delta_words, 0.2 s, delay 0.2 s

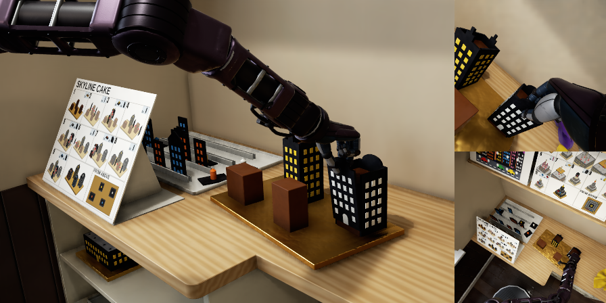R 183 338 900, 21 97 13, 79 -25 56, 0, tips 13 33 105, 20 46 105, 5 45 105, -9 34 50, -18 34 45. Base. Camera 486, -2 31 95, 100 8 0

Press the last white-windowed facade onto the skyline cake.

R right 10 down 8 away 6 tipaway 0 close 1t501508497i499497499m500496498r500500500l500500500 B500500500
